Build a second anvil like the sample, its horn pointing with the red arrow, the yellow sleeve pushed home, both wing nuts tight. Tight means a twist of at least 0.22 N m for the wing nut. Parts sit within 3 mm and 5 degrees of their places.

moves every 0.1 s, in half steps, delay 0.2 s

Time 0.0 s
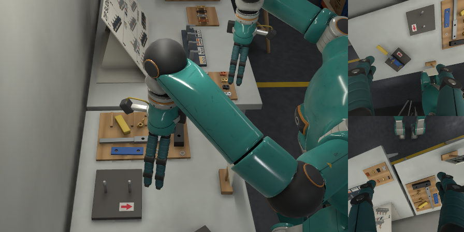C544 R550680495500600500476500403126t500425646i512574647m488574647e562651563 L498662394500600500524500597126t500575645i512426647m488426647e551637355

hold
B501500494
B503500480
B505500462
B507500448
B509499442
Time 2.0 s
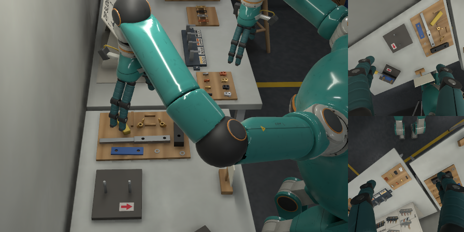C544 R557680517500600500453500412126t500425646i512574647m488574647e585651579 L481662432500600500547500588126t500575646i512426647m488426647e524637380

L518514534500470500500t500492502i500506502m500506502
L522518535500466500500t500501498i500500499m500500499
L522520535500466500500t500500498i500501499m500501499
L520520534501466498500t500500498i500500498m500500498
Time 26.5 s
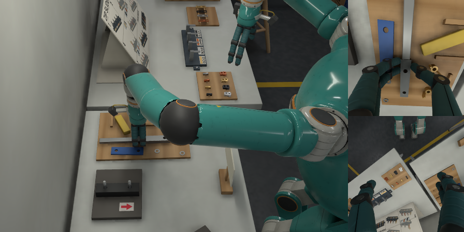C544 R557680517500600500453500412126t500425646i512574647m488574647e585651579 L479734472500600500494500600018t500517645i512482646m488482646e507652407

Lm500518493
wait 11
L500486500
L500472500500498500500
L499458502500496500500
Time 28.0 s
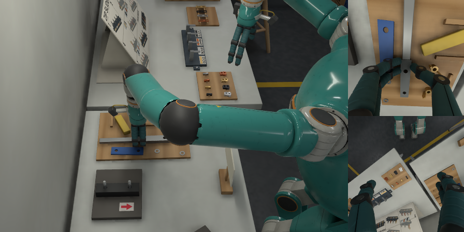C544 R557680517500600500453500412126t500425646i512574647m488574647e585651579 L479734472500600500494501600016t500517644i512483646m488484646e507652407

L500448500500494500500
L499446497500484500500
L499454496500476500500
L502464494500472500500
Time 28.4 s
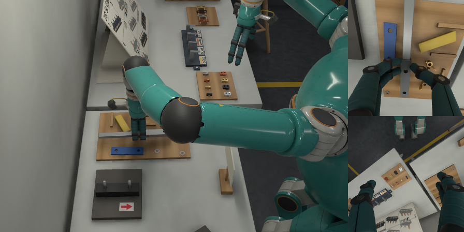C544 R556680517500600500453500412126t500425646i512574647m488574647e585651579 L479726472500600500491500600016t500517644i512483646m488484646e508649406

L502472494500468500500
L503478492500468500500
L503482492500470500500e506486494
L503484491500470500500e506486494
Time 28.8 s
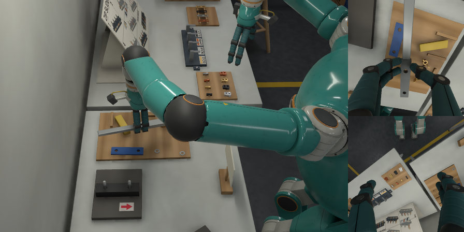C544 R557680517500600500453500412126t500425646i512574647m488574647e585651579 L479718471500600500470500596016t500517644i512483646m488484646e510646404

L505484491500468500500e507488492
L505488491500468500500
L503490492500470500500
L503492491500470500500
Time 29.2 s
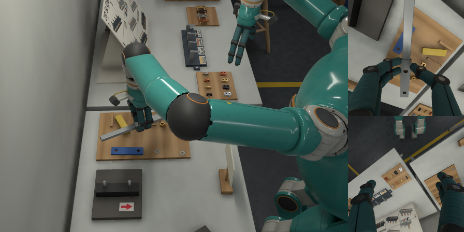C544 R557680517500600500453500412126t500425646i512574647m488574647e585651579 L480714469500600500446500584016t500517644i512483646m488484646e511643402

L503492491500468500500
L501492490500468500500
L502494488498470499500
L503496486498470499500
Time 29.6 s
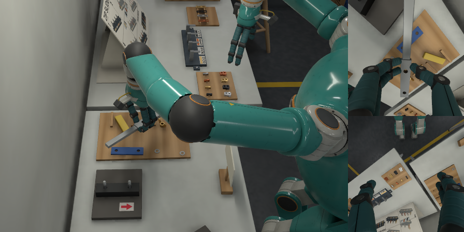C544 R557680517500600500453500412126t500425646i512574647m488574647e585651579 L481713467500600500427500569016t500517644i512483646m488484646e512643400

L502496488500470500500
L500496487500468500500
L501496485500468500500
L501498485500470500500e506494487
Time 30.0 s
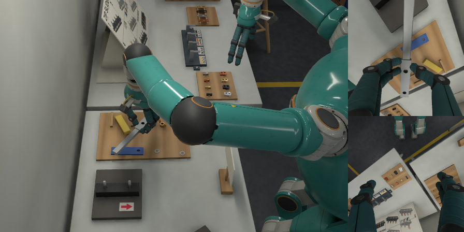C544 R556680517500600500453500412126t500425646i512574647m488574647e585651579 L481712464500600500415500552016t500517644i512483646m488484646e513642398

L501498485500470500500e506494489
L501496484500470500500e506494487
L500498483500470500500
L500498483500468500500
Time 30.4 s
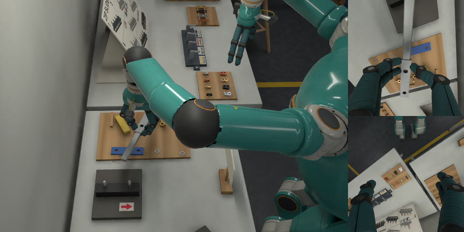C544 R557680517500600500453500412126t500425646i512574647m488574647e585651579 L481712461500600500405500530016t500517644i512483646m488484646e514642395

L501498484500468500500
L502496482500470500500
L501496479500470500500
L499496478500468500500
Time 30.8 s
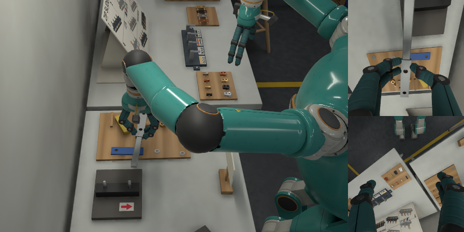C544 R556680517500600500453500412126t500425646i512574647m488574647e585651579 L481712457500600500400500503016t500517644i512483646m488484646e516642391

L498496480500468500500
L498498480498470499500
L498498480498470499500
L499496478500470500500
